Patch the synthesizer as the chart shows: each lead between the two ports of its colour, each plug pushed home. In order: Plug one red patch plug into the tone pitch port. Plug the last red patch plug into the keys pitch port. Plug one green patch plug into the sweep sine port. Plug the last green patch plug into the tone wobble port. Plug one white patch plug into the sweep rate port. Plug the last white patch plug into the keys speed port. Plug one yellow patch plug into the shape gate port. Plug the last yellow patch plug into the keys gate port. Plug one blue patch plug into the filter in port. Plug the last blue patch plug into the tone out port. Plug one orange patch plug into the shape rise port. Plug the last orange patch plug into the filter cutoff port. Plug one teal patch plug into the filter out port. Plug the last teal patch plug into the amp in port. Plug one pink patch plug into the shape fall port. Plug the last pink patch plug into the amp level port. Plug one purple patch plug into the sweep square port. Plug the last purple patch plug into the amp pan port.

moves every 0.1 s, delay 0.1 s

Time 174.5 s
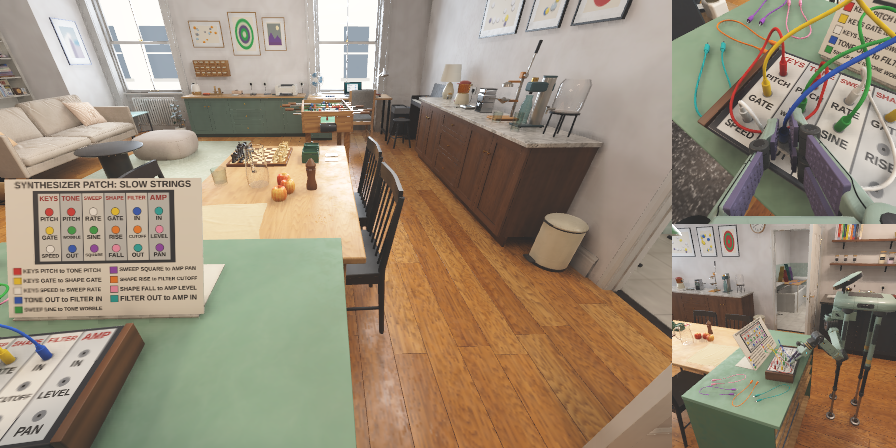C531 R340598291456566560580500560010e421617212 E499531

hold
hold
hold
hold
hold
R500498498
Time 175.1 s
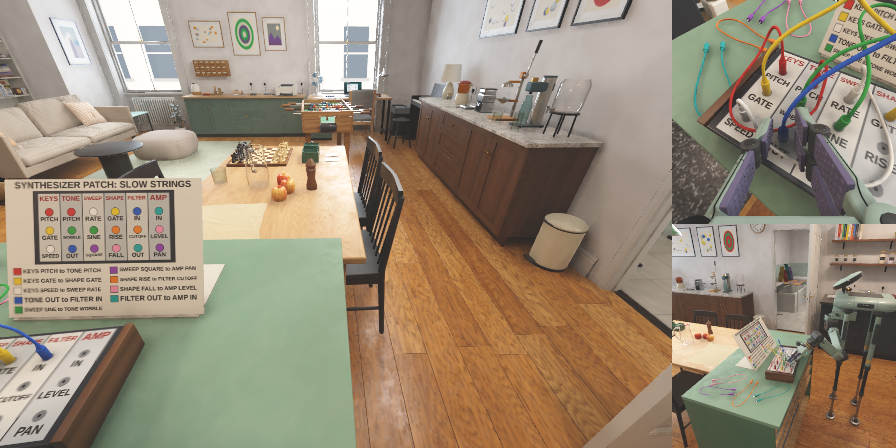C531 R340599291456567560580500560025e421617212 E499531

R502495496
R506487492499500499500
R510477487498500498500
R514466485496500497500
R519457487495500495500
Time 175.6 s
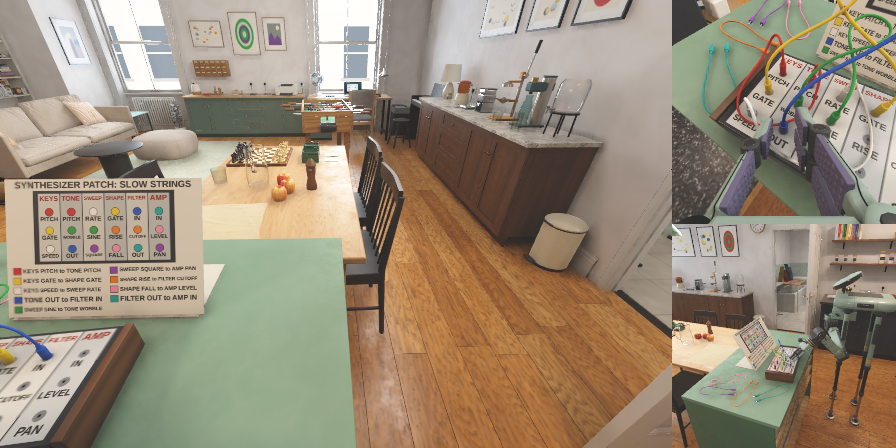C531 R343591286457569558580500560025e420613210 E499531

R524453495494500495500
R528453506495501496500e490454500
R532458519496501497500e496449492
R536464529498501498500e498452494
R538471535500502500500e496468506
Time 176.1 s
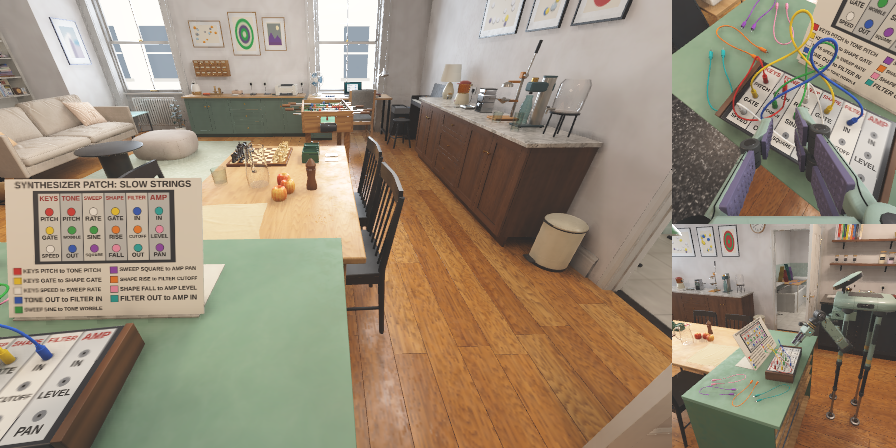C531 R357568289462576552581500559025e416590208 E499531

R539475541e493480516
R539478542502502501500e492482521
R540481542e492482524
R542484543502501501500
R542486543502501501500
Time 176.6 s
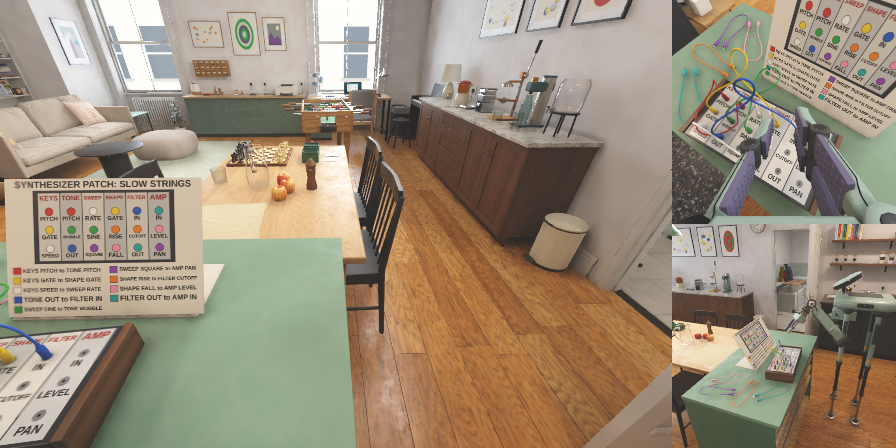C531 R379555310462575554582500557025e412577215 E499531

R544489544502502501500e496478524
R544493542e500471518
R546495542e500473521
R546497541502500500500e500476529
R545498541502501501500e500480534
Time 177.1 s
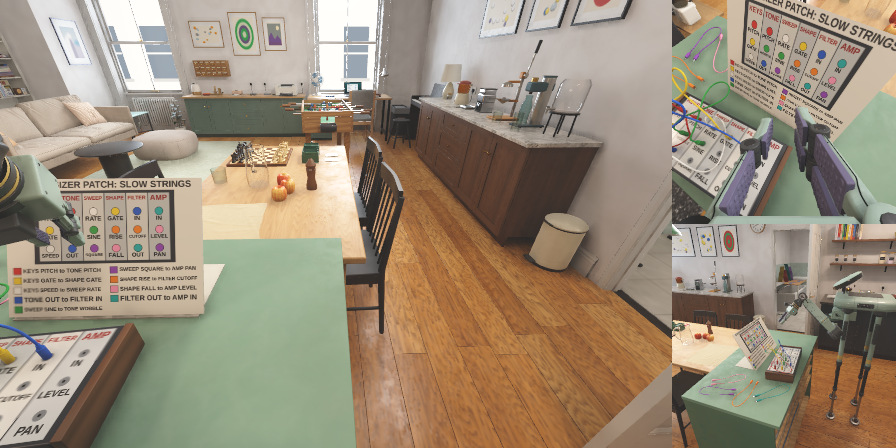C530 R403551333462573556583500556025e411564228 E499531

R546498541
R546497541501500501500
R546496541502500501500
R547496541
R546495540502500500500e512485550
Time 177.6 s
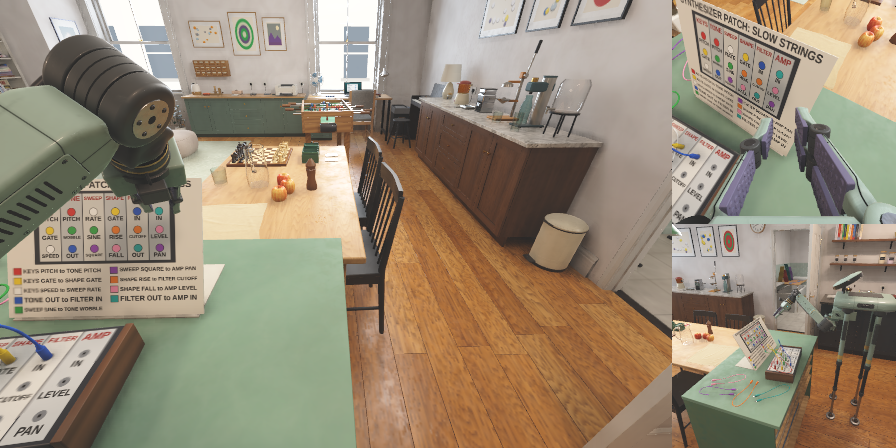C531 R428549355460571558583500556025e413552248 E499531

R546495540502500501500e515487551
R546495541502500501500e520483549
R546495539502499501500e525480545
R547495539502498501500e529481545
R545496537502498501500e529491548
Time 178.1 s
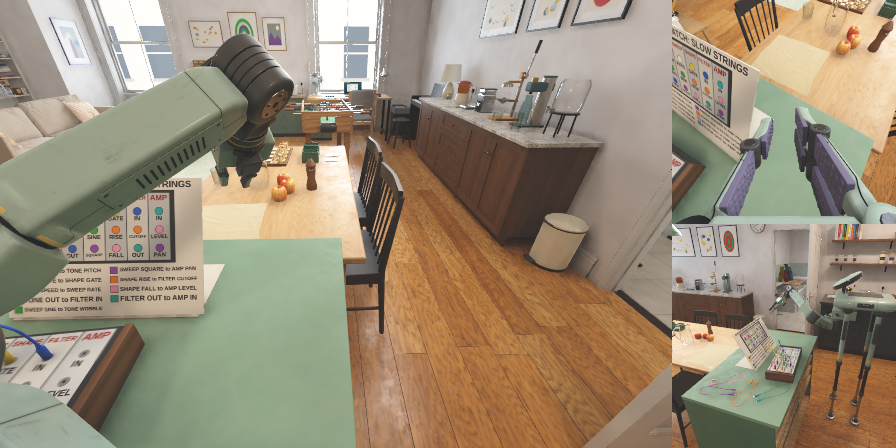C530 R453547377458569559582500557025e423542274 E499531

R540497532502498501500e527501546
R531499525502499501500e522501534
R521499517e517498521
R512498510
R504499504501500500500
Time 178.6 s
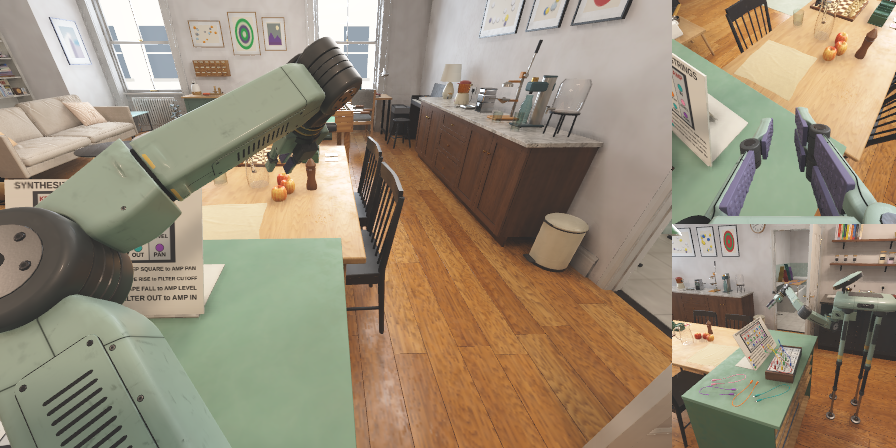C531 R470546390456567559580500560025e437539295 E499531

hold
hold
hold
B500501500
B499503500
B498505500
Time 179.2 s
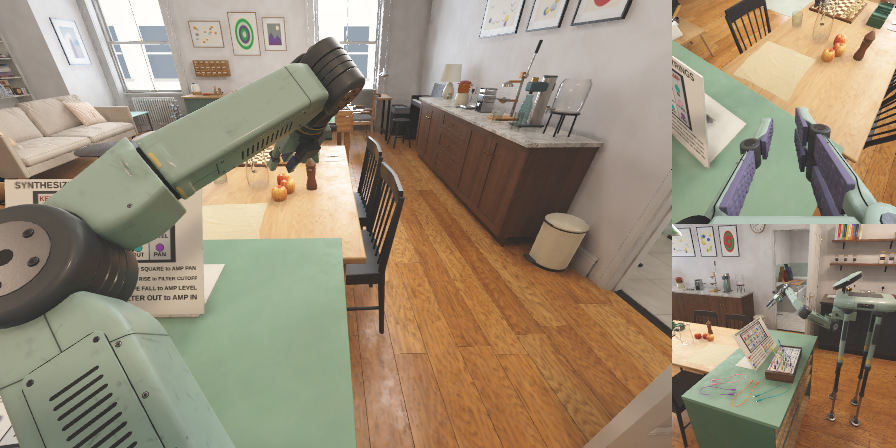C531 R470545391456567560580500560025e438539295 E499531

B498508500
B497510500
B497512500
B496514500
B495517500
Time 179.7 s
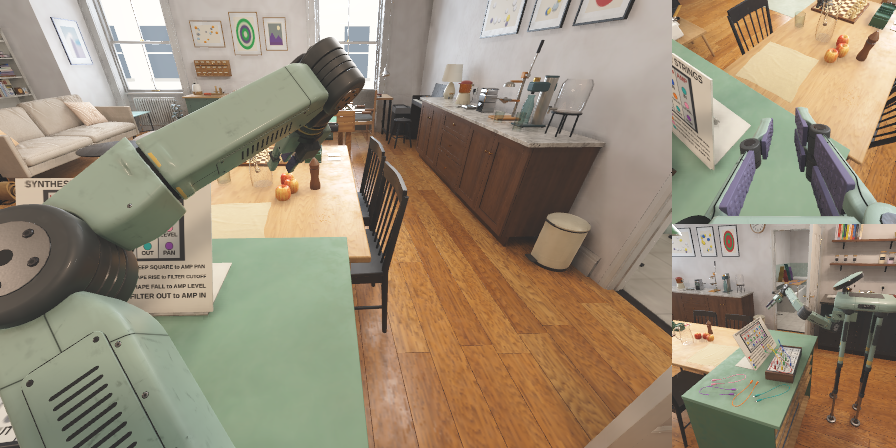C530 R470545391456567560580500560025e438539296 E499531

B494519500
B494520500
B494522500
B494524500
B493526500
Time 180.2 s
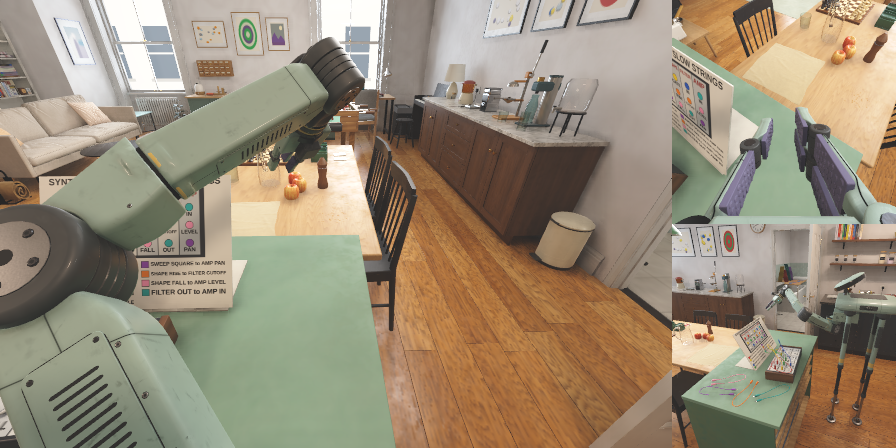C531 R470545391456567560580500560025e439539296 E499531

B492528500
B491530501
B491531501
B490533500
B490535500
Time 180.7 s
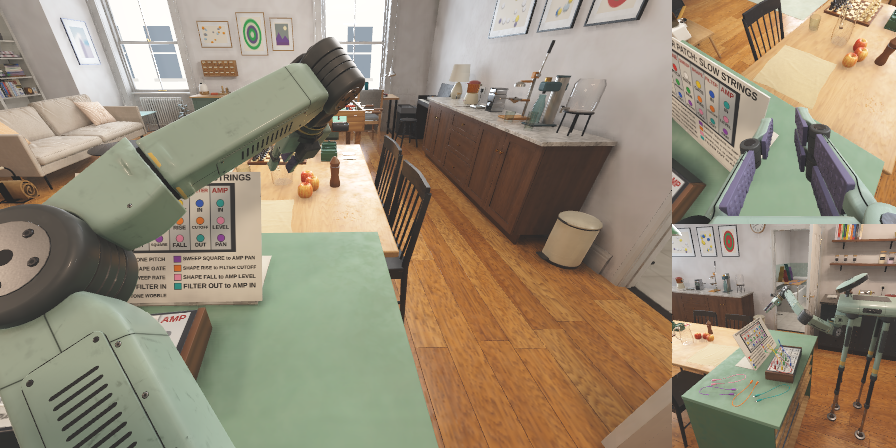C531 R470545391456567560580500560025e439539296 E499531

B489537500
B490537500
B489538500
B488540500
B488541500
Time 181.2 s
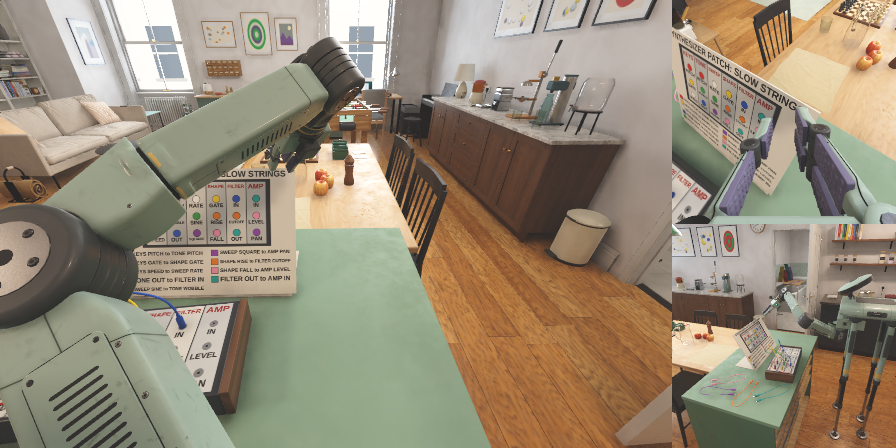C531 R470546391456567560580500560025e440539296 E499531

B488542500
B488544500
B487544500
B487544500
B487546500
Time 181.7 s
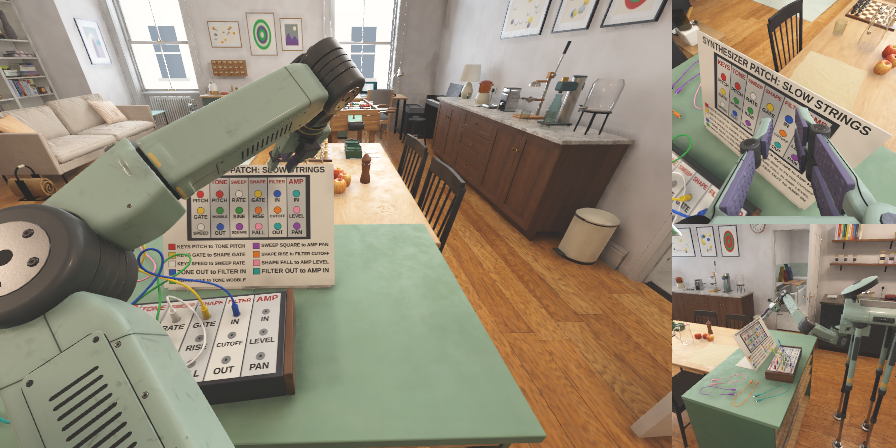C531 R470545391456567560580500560025e440539296 E499531

B487546501
B487547501
B487546500
B487546500
B486548500
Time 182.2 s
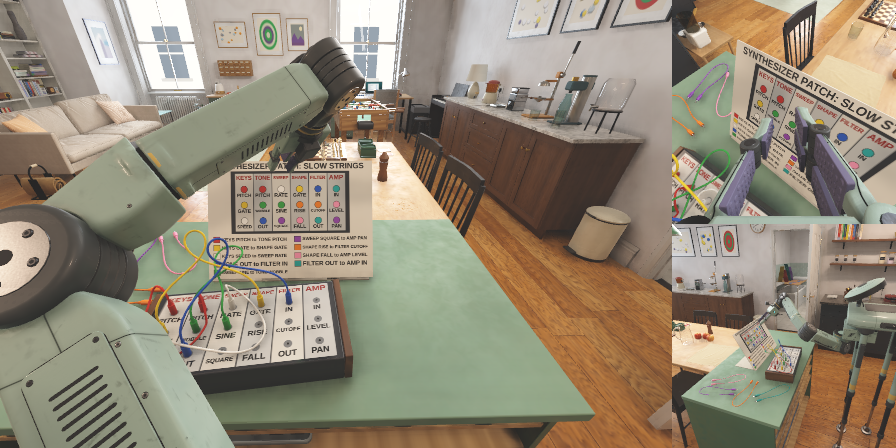C531 R470545391456567560580500560025e440539296 E499531

B486548500
B486546500
B487546500
B487546500
B487547500
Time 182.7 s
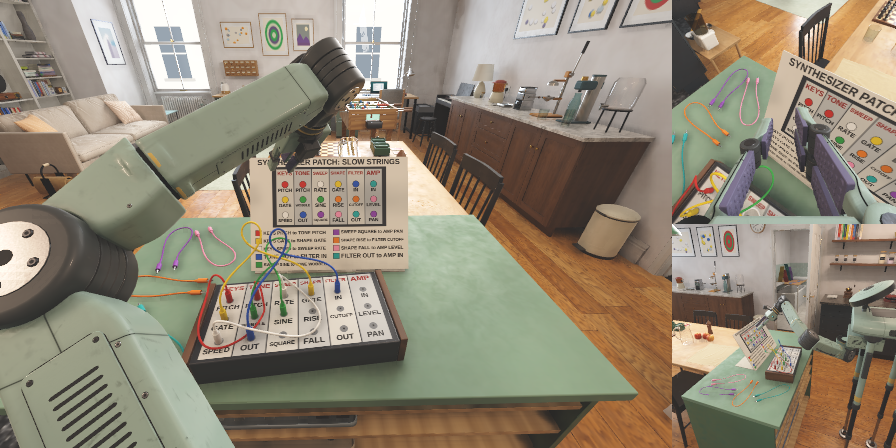C531 R470545391456567560580500560025e440539296 E499531

B487546501
B487545501
B487545500
B487543500
B488543500
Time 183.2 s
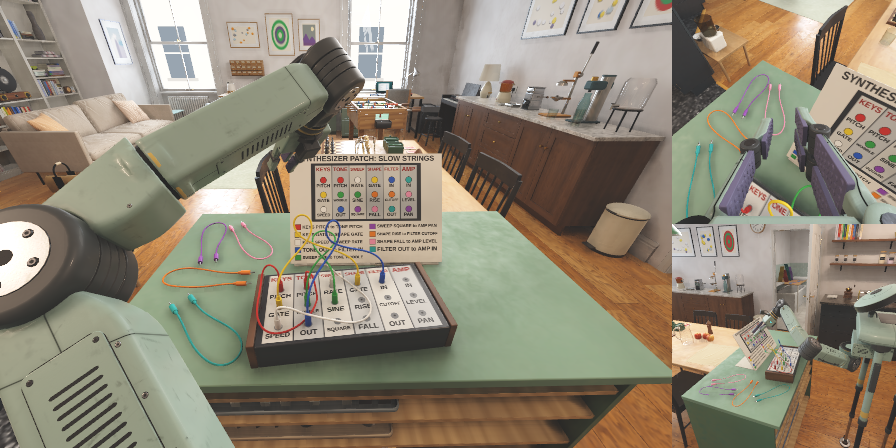C531 R470545391456567560580500560025e440539296 E499531

B488541500
B488541500
B489539500
B489538500
B490536500
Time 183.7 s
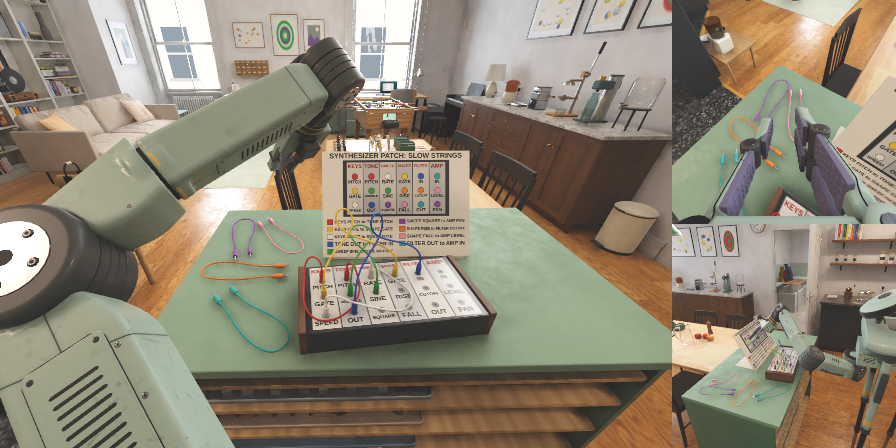C530 R470545391456567560580500560025e440539296 E499531

B490536500
B490535500
B490532500
B491530500
B492528500
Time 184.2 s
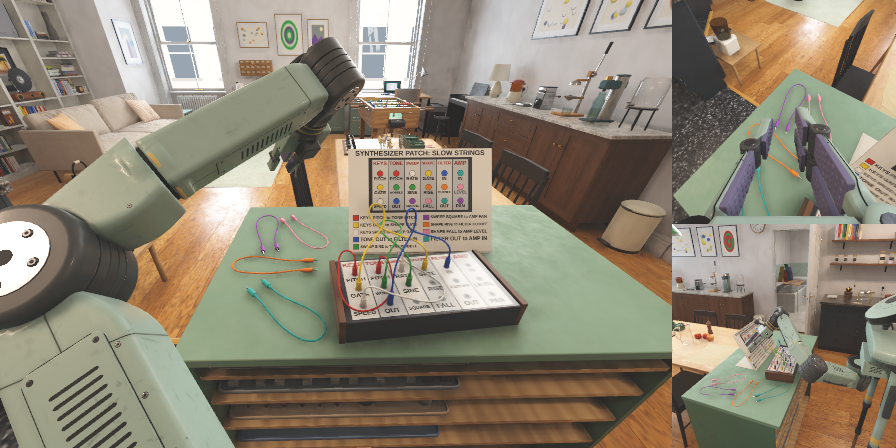C530 R470545391456567560580500560025e439539296 E499531

B493527501
B493525501
B493523500
B494521500
B495519500
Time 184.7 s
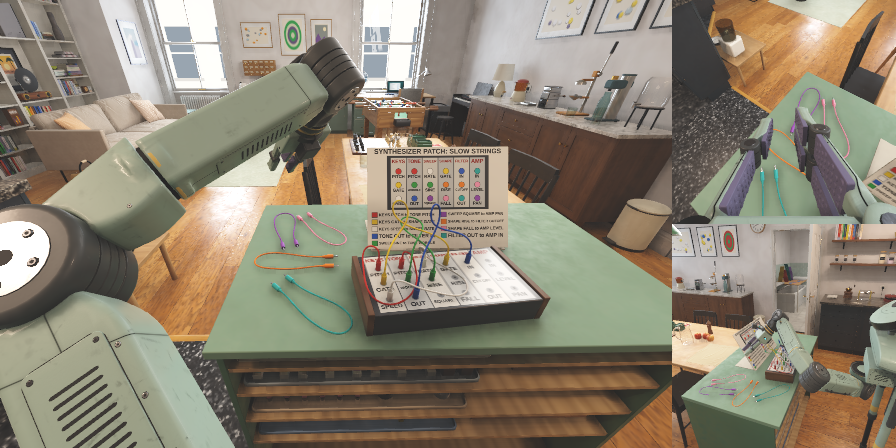C530 R470545391456567560580500560025e439539296 E499531

B495518500
B495516500
B496513500
B497511500
B498508500
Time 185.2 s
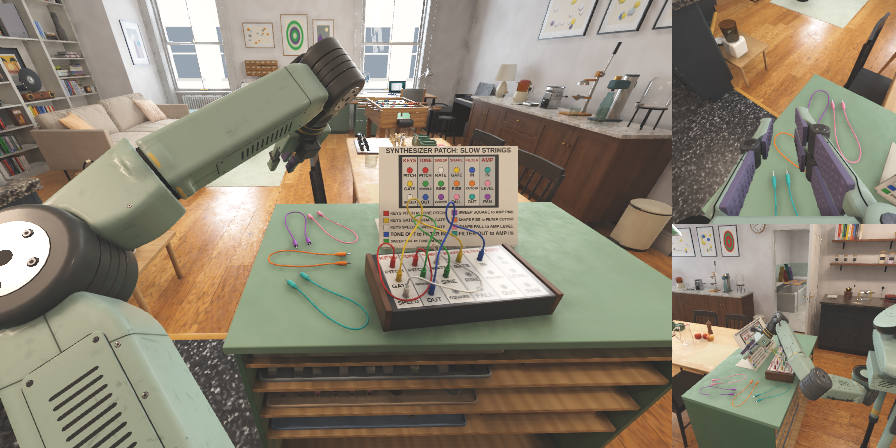C530 R470545391456567560580500560025e438539296 E499531

B498506500
B499504500
hold
hold
hold
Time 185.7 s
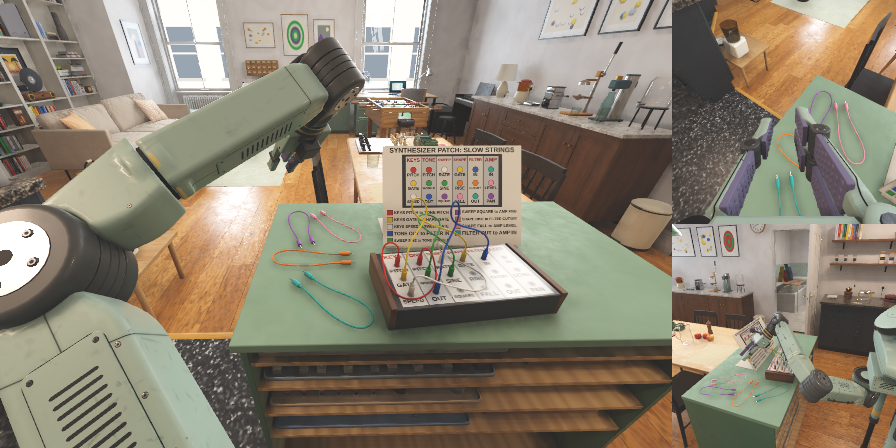C531 R470545391456567560580500560025e438539295 E499531

hold
hold
E499500
E485507
E459520
E429535
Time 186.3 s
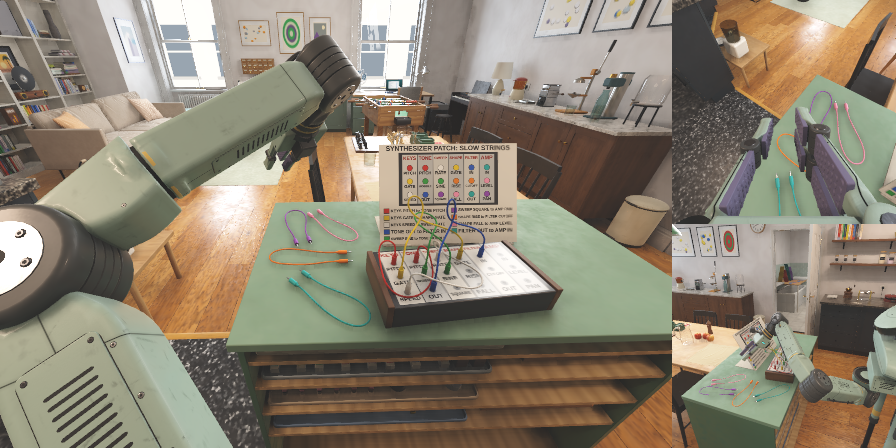C531 R466545390454567559579500562025e436538294 E497532

E412543
E418539
E445526
hold
hold
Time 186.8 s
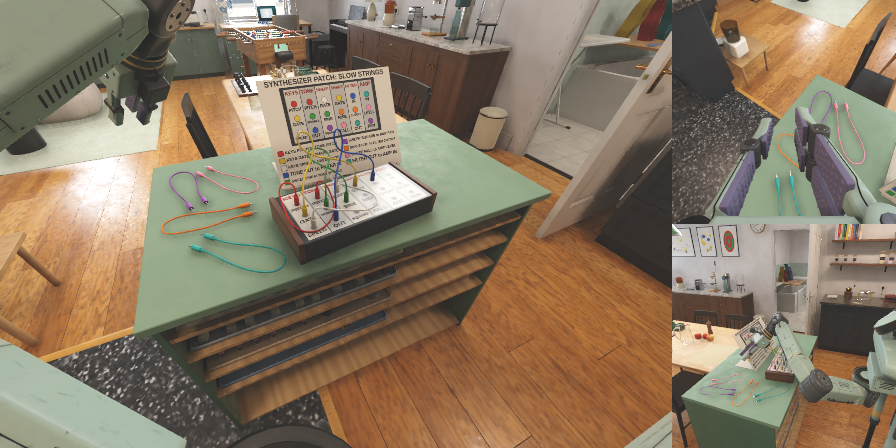C542 R408541368436567538550500587025e415534268 E475542

hold
hold
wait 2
R502506502499501498500
R504514504498502496500
R507526507496502494500
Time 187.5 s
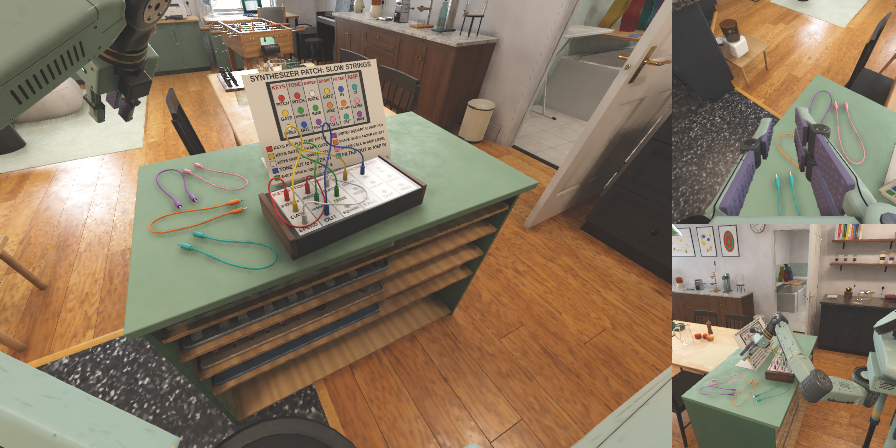C542 R405542366436568536549500587025e414535266 E474543

R510536510495502492500
R514545515494501490500
R517549518494500489500
R520550519494498489500
R521550520494496489500
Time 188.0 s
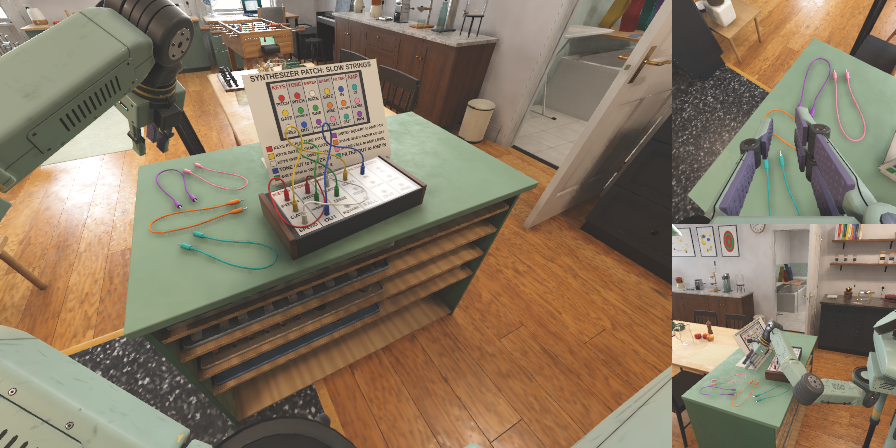C542 R411562373448580531551500586025e413542274 E474543

R524548521495493488500
R526547521495490488500
R528542520494487486500e515513533
R529538519495483484500e518510534
R526530515496479483500e517507528
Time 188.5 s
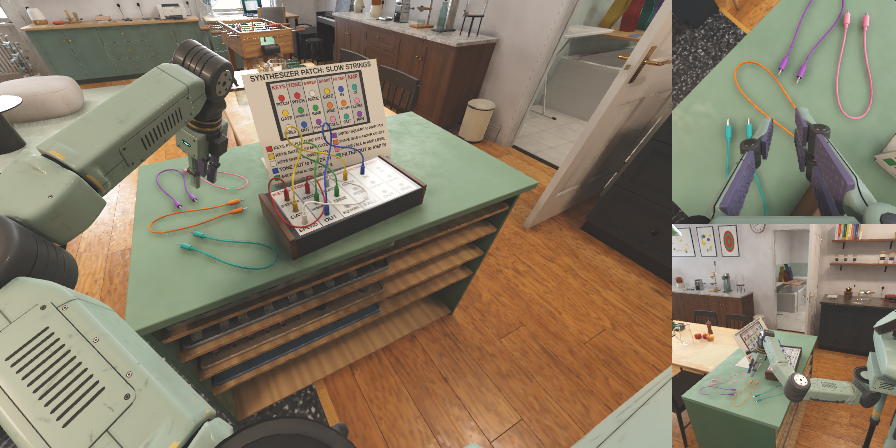C542 R424587384464592515537500593025e418552292 E474543

R522524511497476483500e515505522
R515514507499473484500
R510507503500471484500
R505503500501473486500
R503501499502477489500
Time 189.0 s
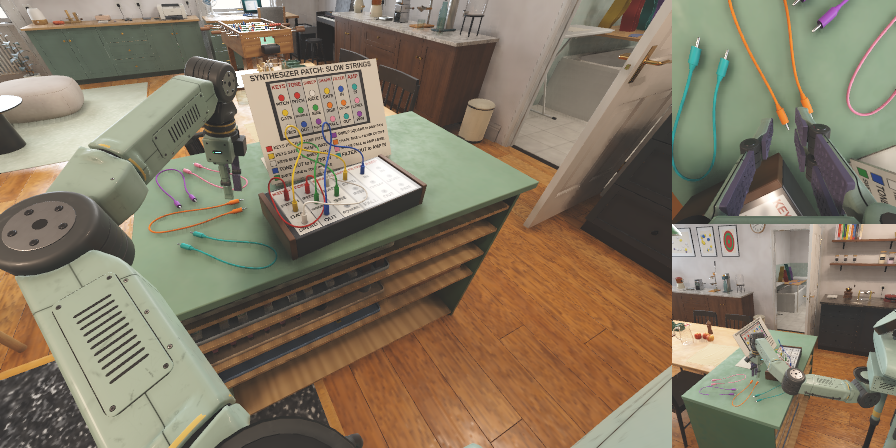C542 R434598389491600500491500600025e425556302 E474543

R501499499502483493500
R500499499501489496500
R500500499501495498500
hold
hold
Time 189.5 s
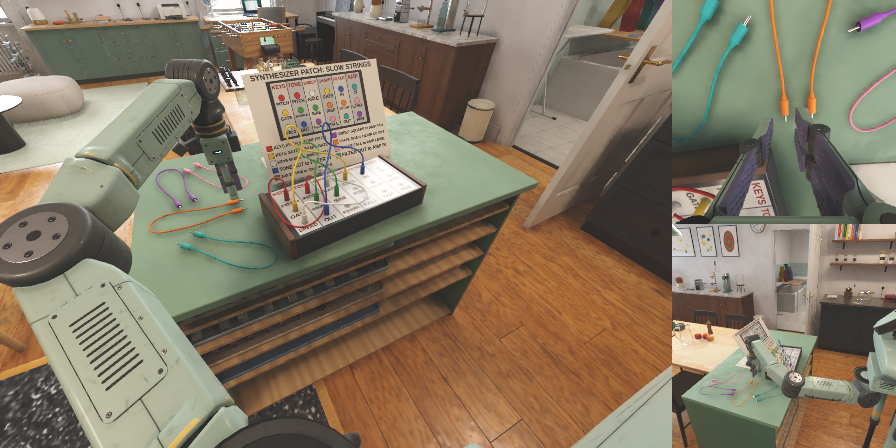C542 R435598388503600501464500593025e423558301 E474543

hold
R496508499500498500500
R492517497500496500500
R489526497500495500500
R491529497500495500500
